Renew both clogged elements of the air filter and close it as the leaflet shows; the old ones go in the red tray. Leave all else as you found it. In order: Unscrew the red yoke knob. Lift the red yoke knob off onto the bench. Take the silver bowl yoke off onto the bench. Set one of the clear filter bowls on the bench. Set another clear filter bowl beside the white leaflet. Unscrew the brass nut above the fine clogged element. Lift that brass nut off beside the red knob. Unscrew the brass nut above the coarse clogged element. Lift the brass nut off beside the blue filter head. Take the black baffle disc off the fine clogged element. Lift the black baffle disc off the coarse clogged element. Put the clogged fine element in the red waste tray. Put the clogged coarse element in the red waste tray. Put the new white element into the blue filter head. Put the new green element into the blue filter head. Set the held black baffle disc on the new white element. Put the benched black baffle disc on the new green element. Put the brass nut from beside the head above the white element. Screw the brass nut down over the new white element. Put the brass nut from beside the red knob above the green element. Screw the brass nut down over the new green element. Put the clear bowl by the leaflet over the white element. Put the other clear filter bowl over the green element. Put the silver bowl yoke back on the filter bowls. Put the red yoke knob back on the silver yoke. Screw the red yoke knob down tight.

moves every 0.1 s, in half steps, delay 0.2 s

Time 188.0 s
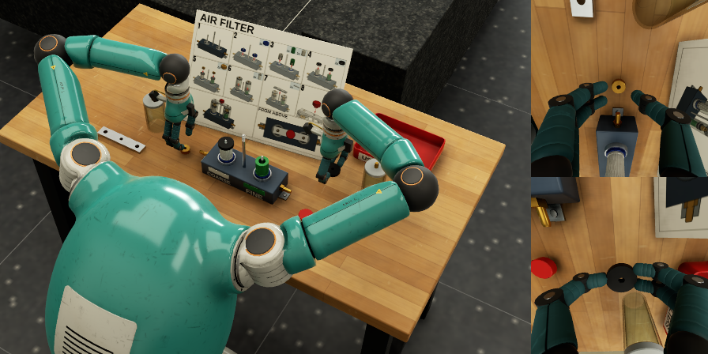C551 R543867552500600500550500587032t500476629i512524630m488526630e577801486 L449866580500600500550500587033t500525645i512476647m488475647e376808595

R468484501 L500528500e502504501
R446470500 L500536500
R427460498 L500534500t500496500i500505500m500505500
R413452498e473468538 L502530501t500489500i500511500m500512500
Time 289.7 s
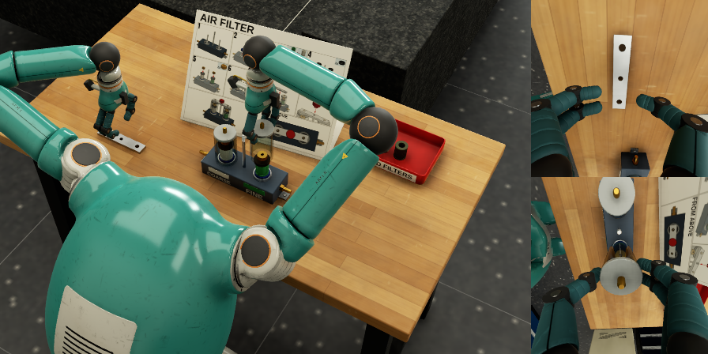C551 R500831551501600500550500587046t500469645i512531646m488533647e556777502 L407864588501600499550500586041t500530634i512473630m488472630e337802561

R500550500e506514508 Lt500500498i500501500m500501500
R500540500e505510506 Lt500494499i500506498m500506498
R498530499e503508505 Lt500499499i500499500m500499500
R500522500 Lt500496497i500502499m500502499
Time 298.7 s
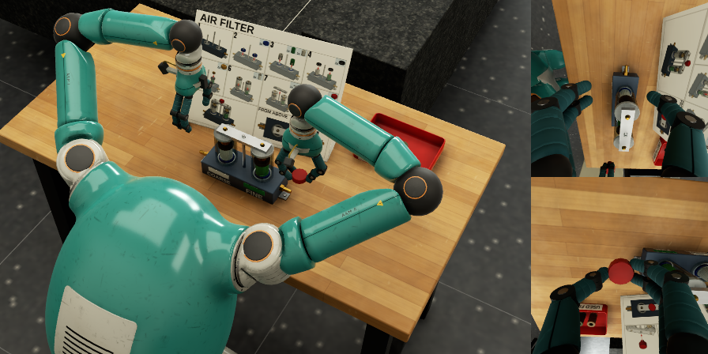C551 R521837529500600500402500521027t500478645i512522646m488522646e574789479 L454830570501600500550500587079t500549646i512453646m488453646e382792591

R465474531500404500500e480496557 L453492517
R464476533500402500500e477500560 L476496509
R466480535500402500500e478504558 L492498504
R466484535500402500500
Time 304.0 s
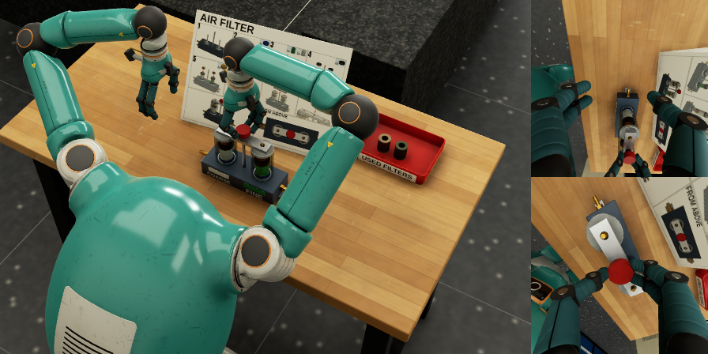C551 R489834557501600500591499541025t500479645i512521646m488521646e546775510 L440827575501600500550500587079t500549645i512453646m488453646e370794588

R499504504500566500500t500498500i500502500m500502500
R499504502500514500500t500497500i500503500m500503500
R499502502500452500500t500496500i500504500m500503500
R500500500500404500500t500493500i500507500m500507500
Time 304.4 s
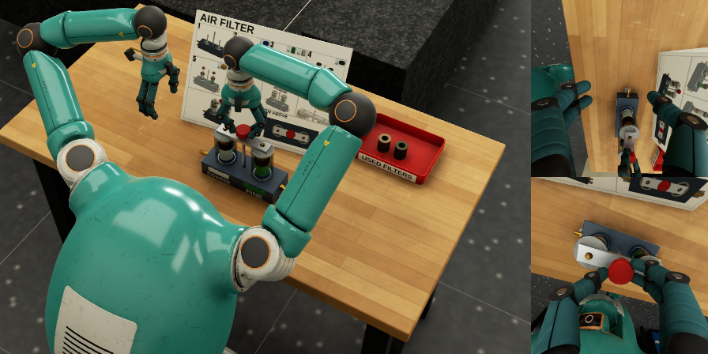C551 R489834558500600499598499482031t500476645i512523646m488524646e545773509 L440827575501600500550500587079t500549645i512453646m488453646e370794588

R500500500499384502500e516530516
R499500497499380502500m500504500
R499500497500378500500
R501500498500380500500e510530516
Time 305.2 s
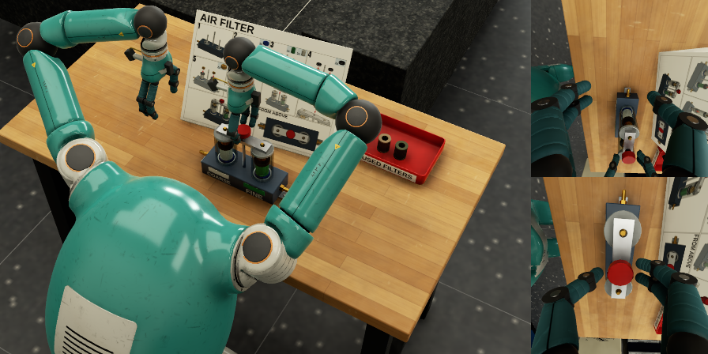C551 R489834557500600500517500598045t500468645i512531646m488530646e550786516 L440827575501600500550500587079t500549645i512453646m488453646e370794588

R502500501500380500500
R502500501500380500500e505526512
R501500503500380500500
R502500501500380500500
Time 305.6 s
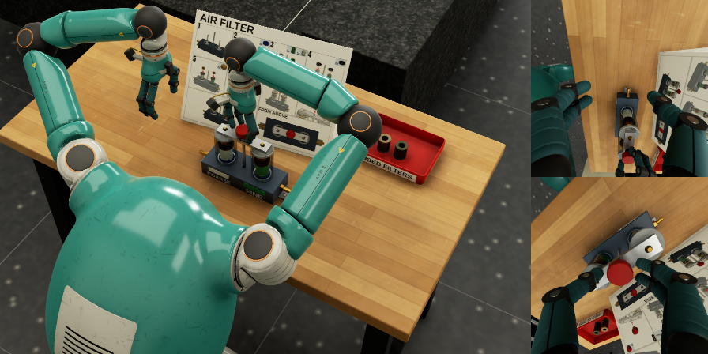C551 R489834557500600500434500575045t500468645i512531646m488530646e551792519 L440827575501600500550500587079t500549645i512453646m488453646e370794588

R502500501500380500500
R500500500500382500500e498510506
R499500502501384498500e498496499
R501498503501386498500e497502503
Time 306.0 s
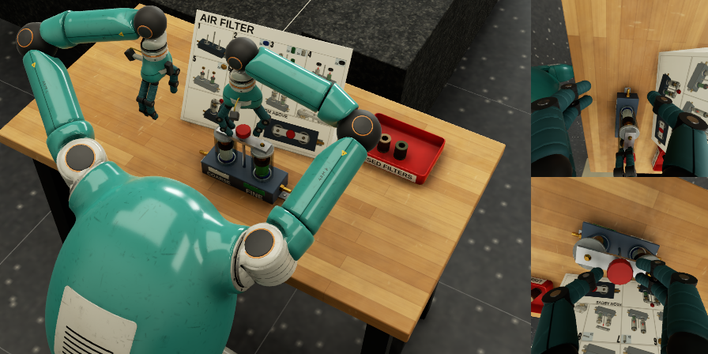C551 R489834557499600500400499496045t500468645i512531646m488530646e551798522 L440827575501600500550500587079t500549645i512453646m488453646e370794588

R499500502500386500500e497498501
R499502502500384500500e497498501
R498500499500384500500e499492497
R498500499500386500500
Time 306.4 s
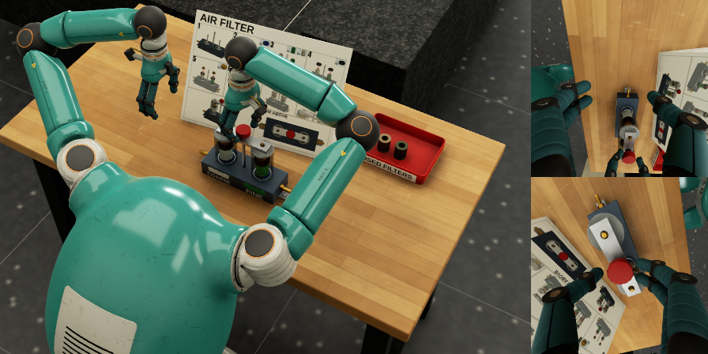C551 R489834558500600500437500423045t500468645i512531646m488530646e551797522 L440827575501600500550500587079t500549645i512453646m488453646e370794588

R499498502500386500500t500509500i500491500m500491500e500500500
R499502502500384500500t500511500i500489500m500489500e500500500
R500500500500410500500t500511500i500489500m500489500
R498500499500456500500t500503499i500498499m500498499
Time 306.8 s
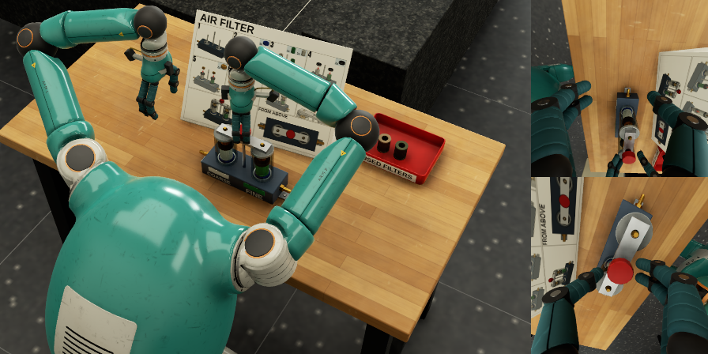C551 R489834558500600500516500401038t500472645i512527646m488527646e551797522 L440827575501600500550500587079t500549645i512453646m488453646e370794588

R500500500500516500500t500516494i500488496m500488496
R500500500500574500500t500530484i500477490m500477490
R502500501500608500500t500536479i500471487m500471487
R503498499500620500500t500534480i500472488
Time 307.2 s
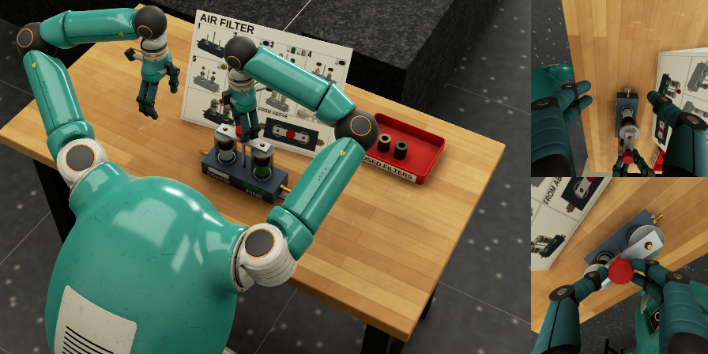C551 R489834558500600500531500405028t500478645i512522646m488522646e551797522 L440827575501600500550500587079t500549645i512453646m488453646e370794588

R501498498500622500500t500535480i500470487m500470487e503472484
R501498498500622500500
R501498498500620500500e499468483
R499498497500620500500
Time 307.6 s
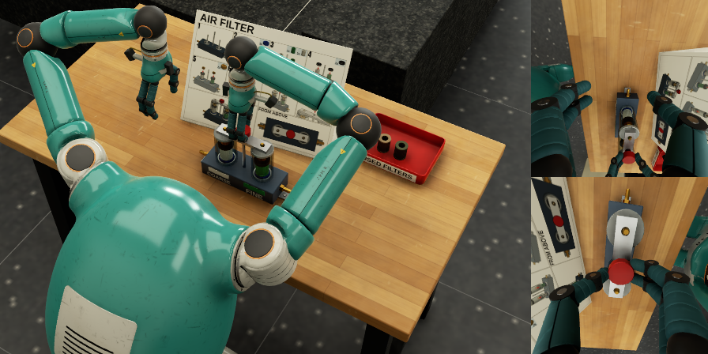C551 R489834558500600500447500415026t500479644i512522646m488522646e551792519 L440827575501600500550500587079t500549645i512453646m488453646e370793588

R499498497501622498500
R499498497500622500500e495466482
R497498497500620500500
R497498497500620500500
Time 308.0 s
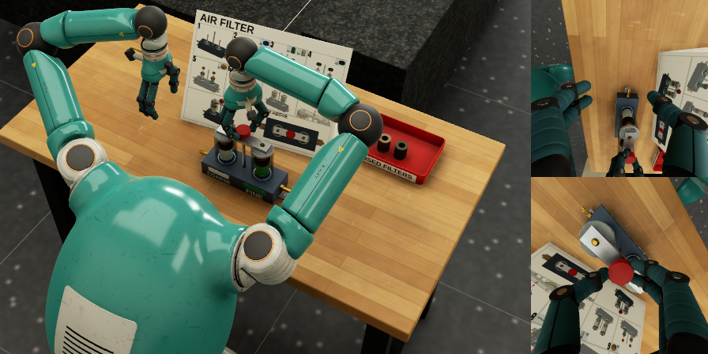C551 R490834557500600500401500488026t500479644i512522646m488521646e551786516 L440827575501600500550500587079t500549645i512453646m488453646e370794588

R496498499500622500500e488466484
R496498499500622500500
R496498499501622498500e485464483
R496498501500620500500
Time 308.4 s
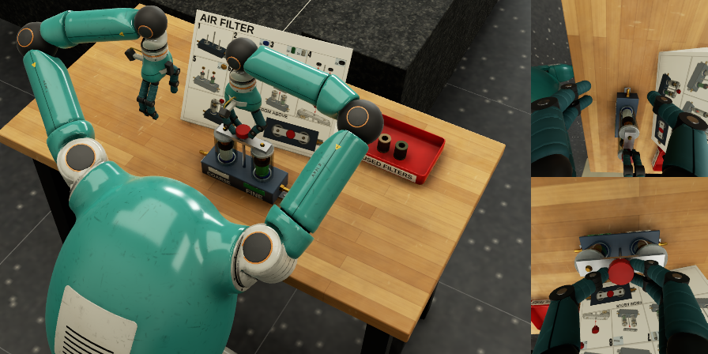C551 R489834557500600500429500570026t500479644i512521646m488521646e549779512 L440827575501600500550500587079t500549645i512453646m488453646e370794588

R496498501500620500500e480466483
R496498501500622500500
R497498503500620500500e478466483
R497498503500616500500
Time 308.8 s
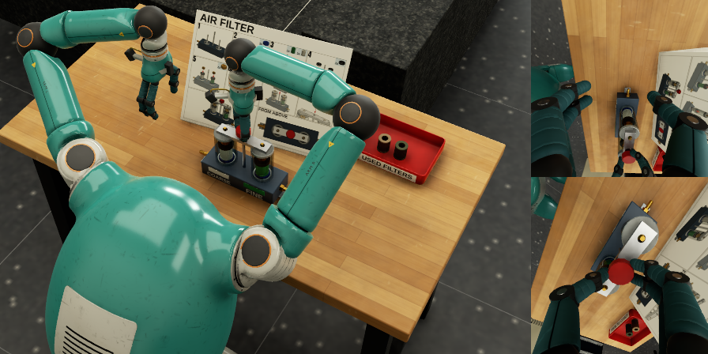C551 R489834557500600500510500600025t500479644i512522646m488521646e545772508 L440828575501600500550500587079t500549645i512453646m488453646e370794588

R497496503500616500500e487484494
R497496503500616500500e496496499
R499496504500616500500t500523490i500481493m500481493e503506505
R499496504500616500500t500504499i500497499m500497499e501504503
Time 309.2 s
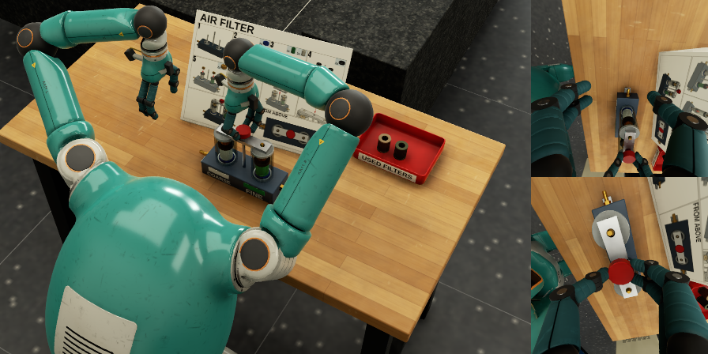C551 R489834557500600500582500557026t500479644i512522646m488521646e543768506 L440827575501600500550500587079t500549645i512453646m488453646e370794588

R501496504502602501500t500499500i500501500m500501500
R501498503502558501500t500498500i500502500m500502500
R499498502500520500500t500497500i500503500m500503500
R500500500t500495500i500506500m500505500
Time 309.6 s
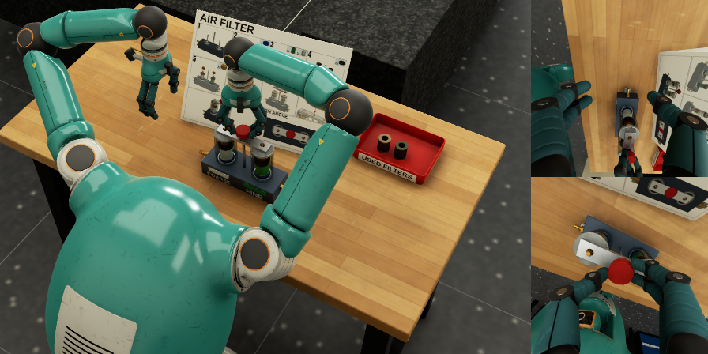C551 R489834558500600500598500482031t500476645i512524646m488524646e542768506 L440827575501600500550500587079t500549645i512453646m488453646e370794588

Rt500494500i500506500m500506500
R501500498500498500500
Rt500497500m500502500
R500500500500464500500t500498501e521532519
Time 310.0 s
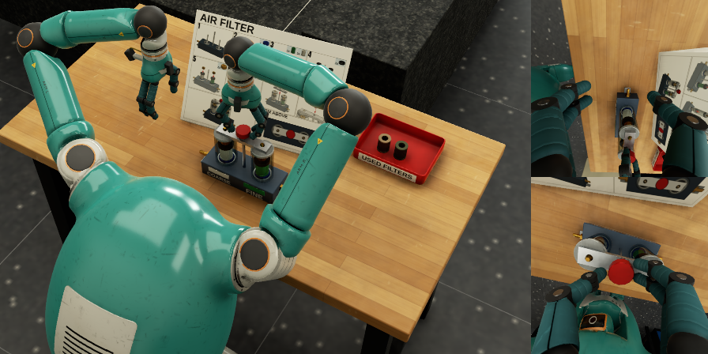C551 R489834558500600500598500480041t500471645i512529646m488529646e542768506 L440827575501600500550500587079t500549645i512453646m488453646e370794588

R500502500500416500500i500500501e535560534
R503504499500388500500
R503502499500380500500
R501498498500380500500
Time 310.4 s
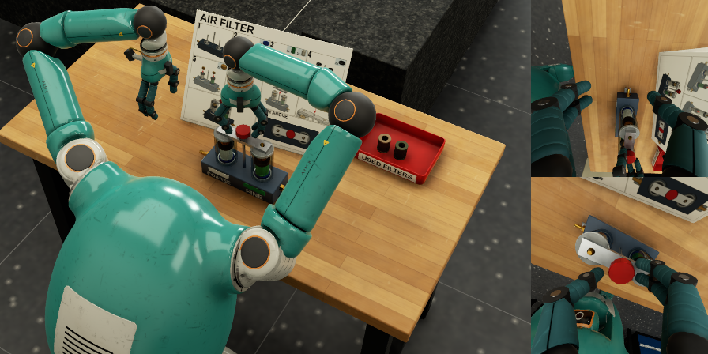C551 R489834557500600500598500521045t500469645i512530646m488530646e547777511 L440828575501600500550500587079t500549645i512453646m488453646e370794588

R501500498500378500500e510528516
R500500500500380500500e505518510
R500500500500384500500
R500502500500384500500e505522512
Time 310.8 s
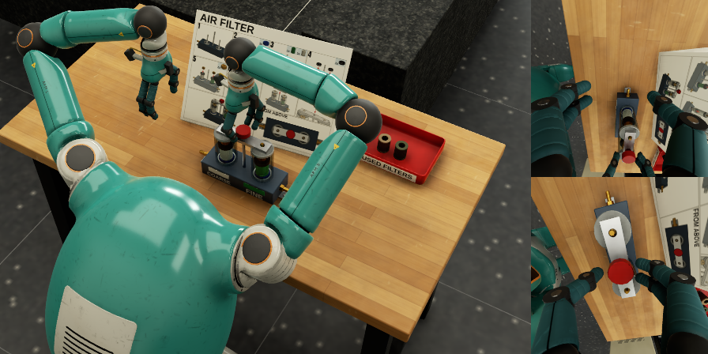C551 R489834557500600500545500589045t500468646i512530647m488530646e550783514 L440827575501600500550500587079t500549645i512453646m488453646e370794588

R502502501500380500500 L500500500
R502500501500378500500
R499500502500380500500
R499500502501380498500e500524515
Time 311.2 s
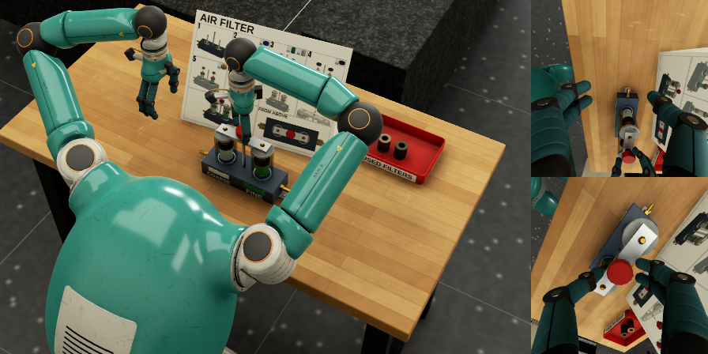C551 R489834557500600500461500592045t500468646i512530647m488530646e551789517 L440827575501600500550500587079t500549645i512453646m488453646e370794588

R500500500501378498500
R500500500500378500500
R501502503500378500500e500526513
R501500503500380500500
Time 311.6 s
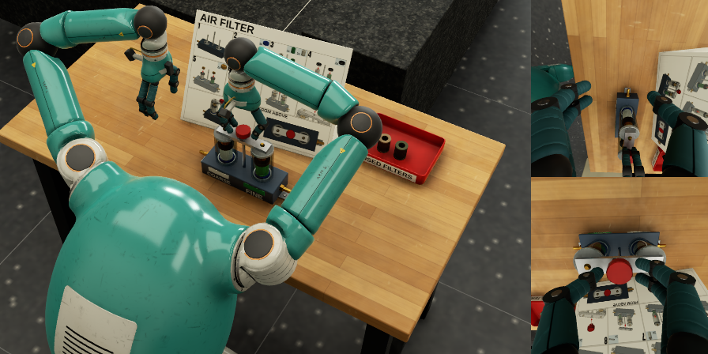C551 R489834557500600501404500527045t500468646i512530647m488530646e551795520 L440828575501600500550500587079t500549645i512453646m488453646e370794588

R499500502500384500500e496508507
R497500501500386500500e497502503
R498498499501386498500e497498501
R498500499501384498500e499492497
